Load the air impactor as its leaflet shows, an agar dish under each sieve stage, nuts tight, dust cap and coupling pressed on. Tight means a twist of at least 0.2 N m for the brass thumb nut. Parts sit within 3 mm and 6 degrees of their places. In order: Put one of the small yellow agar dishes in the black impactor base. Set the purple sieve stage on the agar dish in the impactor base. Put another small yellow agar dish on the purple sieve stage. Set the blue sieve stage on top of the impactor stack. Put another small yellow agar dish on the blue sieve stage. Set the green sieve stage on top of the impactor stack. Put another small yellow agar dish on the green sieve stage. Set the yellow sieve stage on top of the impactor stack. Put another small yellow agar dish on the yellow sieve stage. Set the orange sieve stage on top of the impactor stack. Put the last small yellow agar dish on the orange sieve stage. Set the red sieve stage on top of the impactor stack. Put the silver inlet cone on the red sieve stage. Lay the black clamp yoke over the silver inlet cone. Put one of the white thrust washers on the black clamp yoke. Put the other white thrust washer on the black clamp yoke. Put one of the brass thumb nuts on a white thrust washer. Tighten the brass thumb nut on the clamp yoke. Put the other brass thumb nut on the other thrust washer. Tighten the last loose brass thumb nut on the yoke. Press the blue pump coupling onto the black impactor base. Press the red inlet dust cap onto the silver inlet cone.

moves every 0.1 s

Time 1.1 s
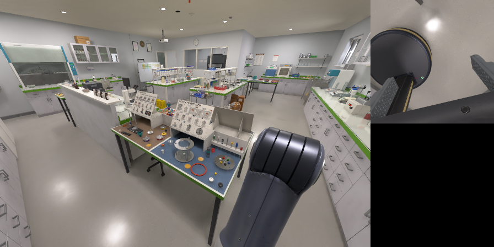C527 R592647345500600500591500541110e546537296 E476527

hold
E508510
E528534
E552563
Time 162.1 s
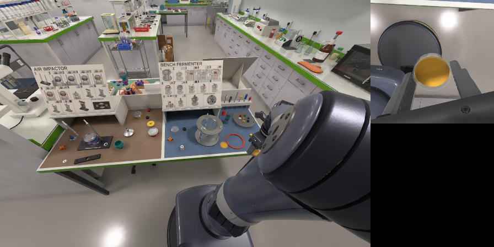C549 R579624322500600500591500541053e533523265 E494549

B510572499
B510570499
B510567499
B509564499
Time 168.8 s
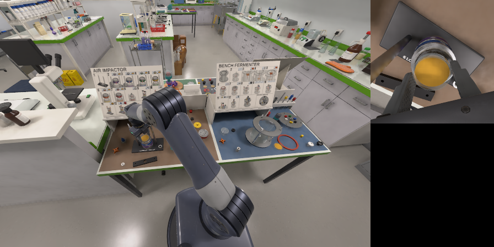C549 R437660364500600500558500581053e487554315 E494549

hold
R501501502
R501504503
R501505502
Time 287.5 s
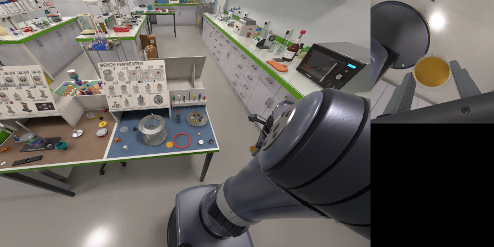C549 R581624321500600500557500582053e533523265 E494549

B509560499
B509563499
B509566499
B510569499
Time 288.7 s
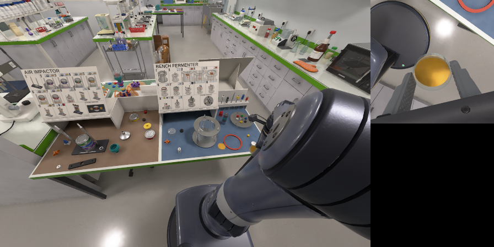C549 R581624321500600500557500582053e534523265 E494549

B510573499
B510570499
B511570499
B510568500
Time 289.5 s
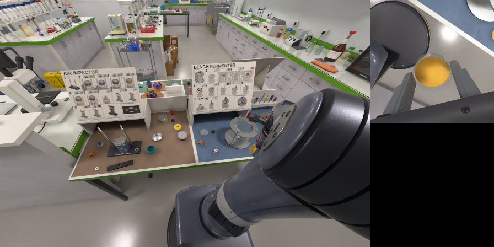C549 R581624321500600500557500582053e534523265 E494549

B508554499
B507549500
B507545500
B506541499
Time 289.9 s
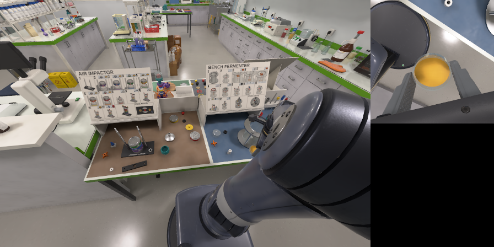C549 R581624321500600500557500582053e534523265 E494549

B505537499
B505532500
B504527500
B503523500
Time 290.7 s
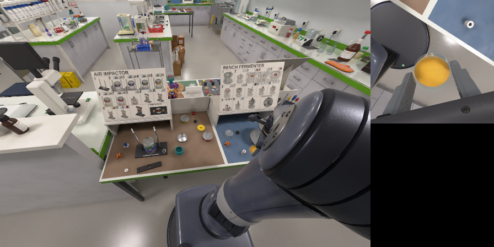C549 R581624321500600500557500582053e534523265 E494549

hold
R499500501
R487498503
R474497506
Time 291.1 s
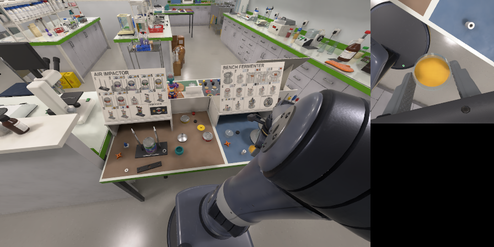C549 R578623322500600500557500582053e533523264 E494549

R461497510
R453497512
R448497512
R446497512
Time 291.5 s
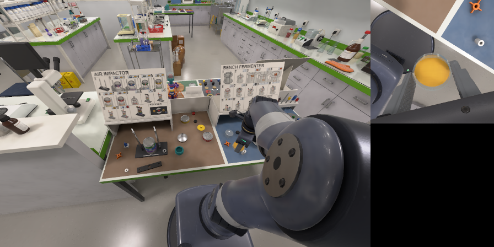C549 R559622327501600500557499582053e531523258 E494549

R445497513
R446497513
R447497513
R448498512
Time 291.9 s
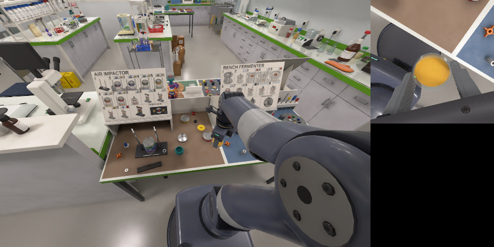C549 R539621332501600500557499582053e535523257 E494549

R447498512
R447497513
R446497515
R447497516500499501500
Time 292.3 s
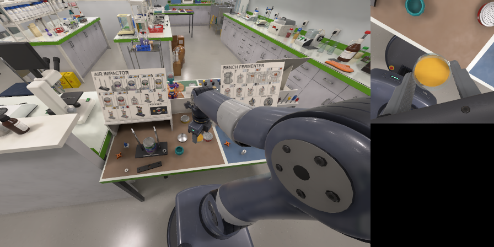C549 R513620338501600500557499582053e535523266 E494549

R447498516
R447499516
R448498515
R447496514
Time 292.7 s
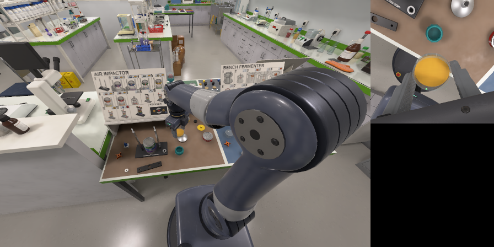C549 R490619344501600500557499582053e528524279 E494549

R448496513
R449497513
R448497513
R448498513
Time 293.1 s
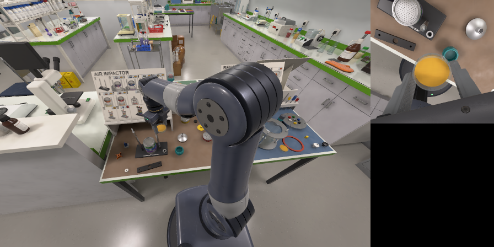C549 R470618349501600500557499582053e517528289 E494549

R448504513
R451513512
R463528509
R477542506
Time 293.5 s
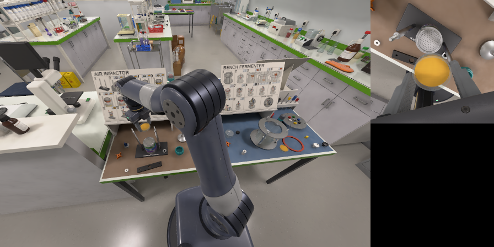C549 R447624355501600500557500582053e503535299 E494549

R489550503
R497550501
R501544500
R502535499
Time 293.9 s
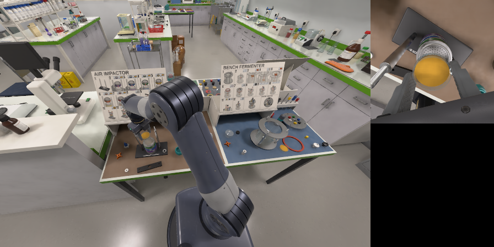C549 R443644356501600500557500582053e495542306 E494549

R502528499
R501521499
R501512500
hold
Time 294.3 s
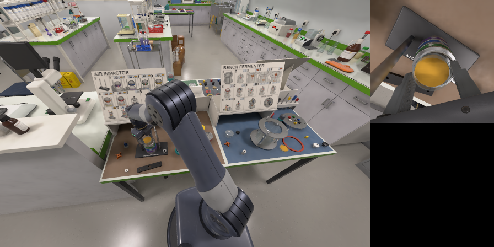C549 R443654356500600500557500582053e492545308 E494549

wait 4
R501499499
hold
hold
R504501499
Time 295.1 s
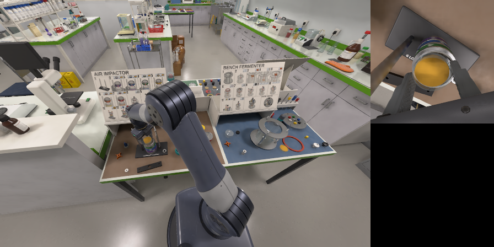C549 R444654356500600500557500582053e492545308 E494549

R507504498500499500500
R506505499
R502505500
hold
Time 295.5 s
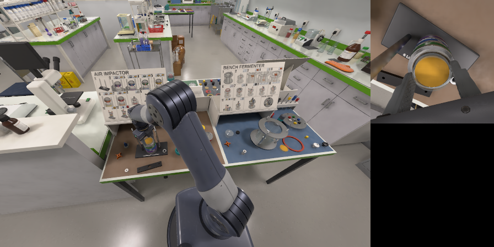C549 R445657356500600500556500583053e492545309 E494549

R501501499
hold
hold
R501500499500500500515
hold
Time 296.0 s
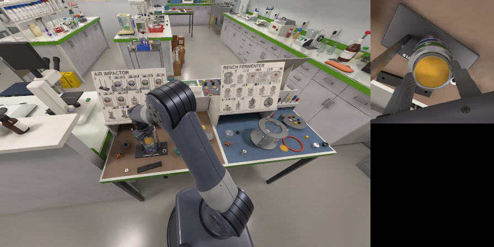C549 R445657356500600500556500583058e492546309 E494549

hold
hold
hold
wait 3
R502487501
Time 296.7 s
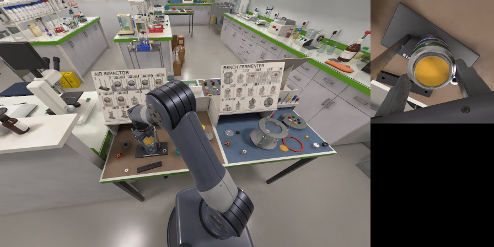C549 R445656356501600500556500583068e492546309 E494549

R505474504
R512466513
R520466523
R526474533
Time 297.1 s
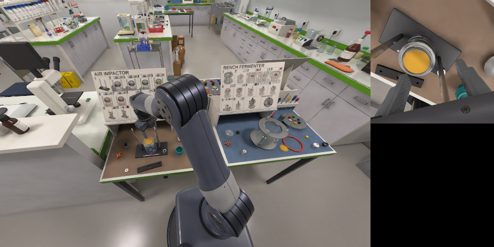C549 R451642363500600500556500583068e498541308 E494549

R529484537
R531487540
R533487541500500500518
R533487540
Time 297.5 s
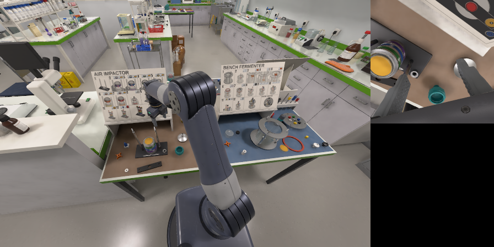C549 R464637381500600500556500583076e504543314 E494549

R532486540
R531487538
R531487537
R533486538
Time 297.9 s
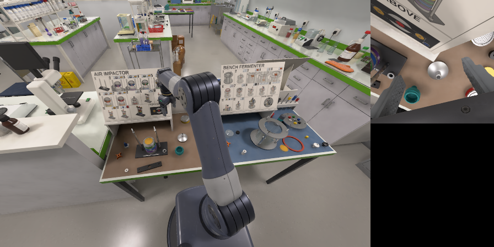C549 R478631398500600500556500583086e510547323 E494549

R534485540
R534487541
R532492539
R529506535
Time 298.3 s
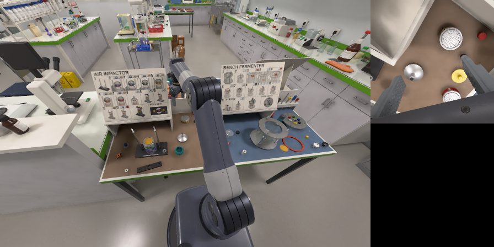C549 R490627413500600500556500583086e515556333 E494549

R526522531
R517538520
R508547509
R503550502
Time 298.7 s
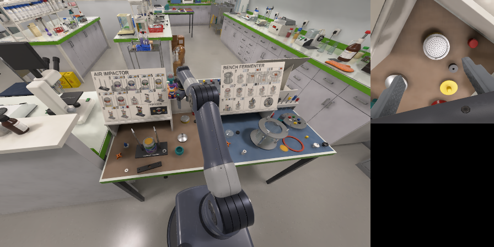C549 R498642423500600499556500583086e517567342 E494549

R501551501
R500548499
R500545498
R500534499
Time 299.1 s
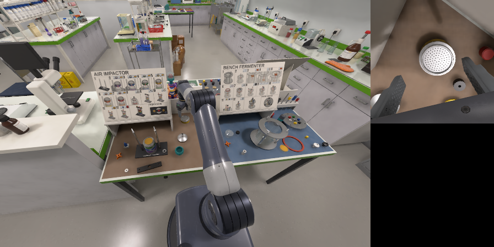C549 R498665423500600499556500583086e516574346 E494549

R500522500
R500510499
R501503499
hold
hold
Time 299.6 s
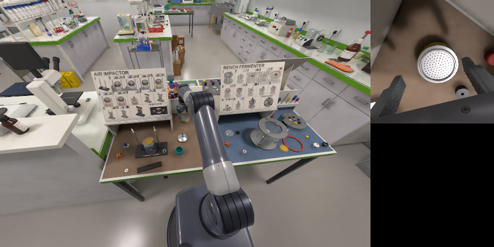C549 R498670423500600500556500583086e516577348 E494549

R504505500
R508512501
R508515500
R506515499
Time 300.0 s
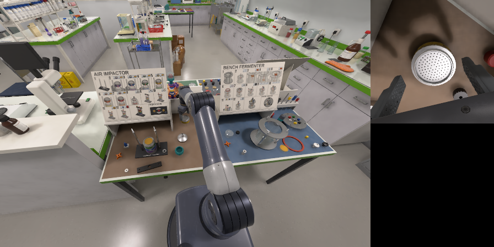C549 R500673423500600500556500583086e517579349 E494549

R503515499
R502515499
R501514499
R500512499
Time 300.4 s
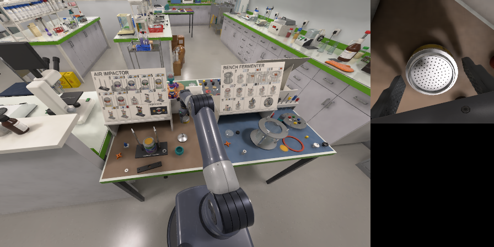C549 R501681423500600500556500583086e517583350 E494549

R500507499
hold
hold
R501498499500500500478
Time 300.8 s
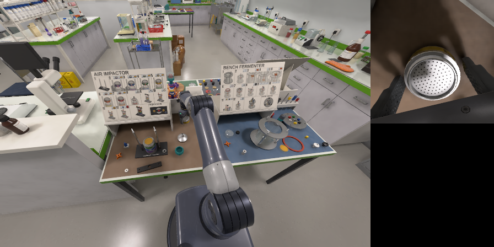C549 R501683423500600500556500583086e517584350 E494549

hold
hold
hold
R500497500
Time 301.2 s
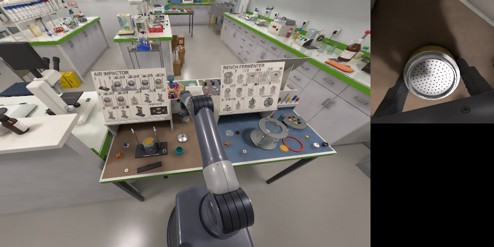C549 R501683423500600500556500583072e517584350 E494549

R500486500
R500475500
R500471499
R500476499
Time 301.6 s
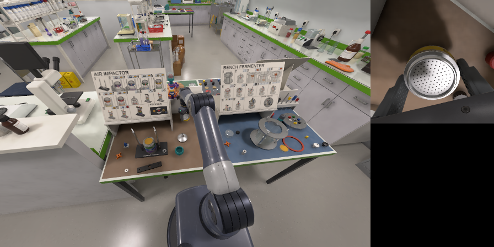C549 R500675423500600500556500583072e517580349 E494549

R500485499
hold
hold
hold
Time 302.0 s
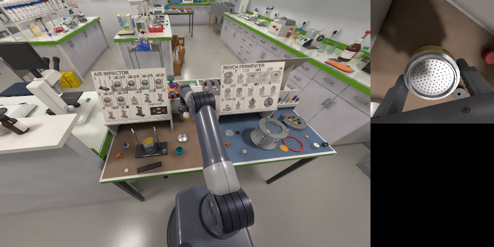C549 R500672423500600500556500583072e517578348 E494549

R501486499
R501472499
R501458499
R501451499
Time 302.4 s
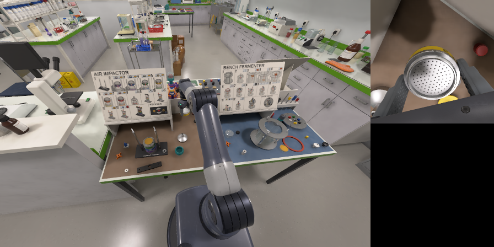C549 R500659423500600500556500583072e518573346 E494549

R501447500
R500446500
R498446498
R494449493
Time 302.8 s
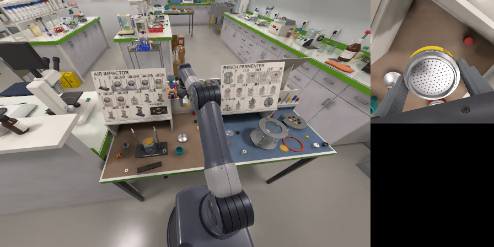C549 R500636423500600500556500583072e518566342 E494549

R489453484
R483459475
R477470467
R472481462
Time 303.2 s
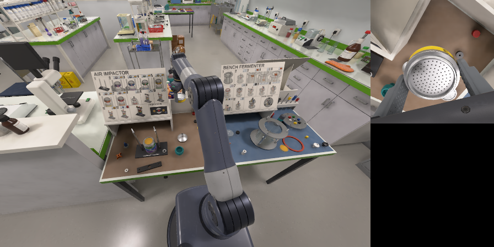C549 R491621412500600500556500583072e516555333 E494549

R470486460
R469488460
R468490459
R468491459
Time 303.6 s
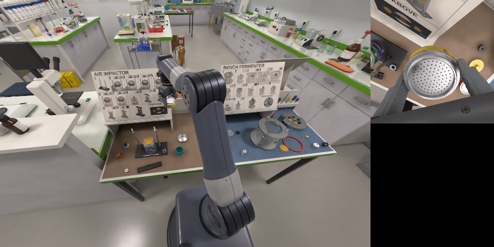C549 R477616394501600500556500583072e512544320 E494549

R469491459
R469491459
R469491459
R469491459
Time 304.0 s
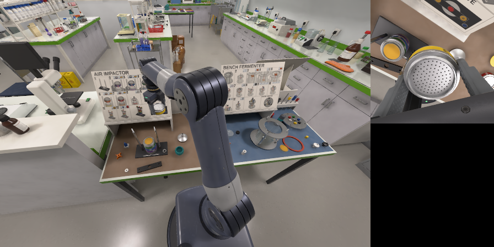C549 R462613377501600500556500583072e508538309 E494549

R469491459
R469494459
R471506461
R475520467
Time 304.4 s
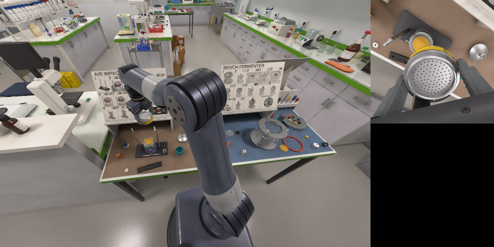C549 R450613362501600500556499583072e505535300 E494549

R484535479
R492546488
R498551496
R500551500
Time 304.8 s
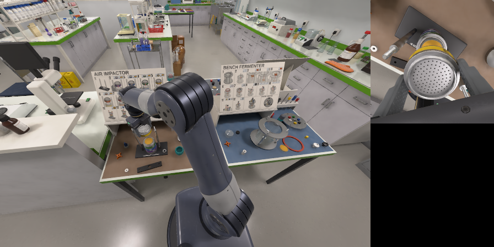C549 R445632356501600500556500583072e500538302 E494549

R501545501
R502537500
R502527499
R501519498
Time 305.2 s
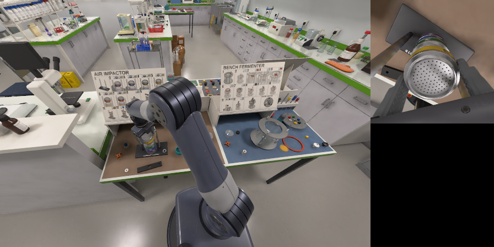C549 R445650356500600500556500583072e495543307 E494549

R500509498
R501502499
hold
hold
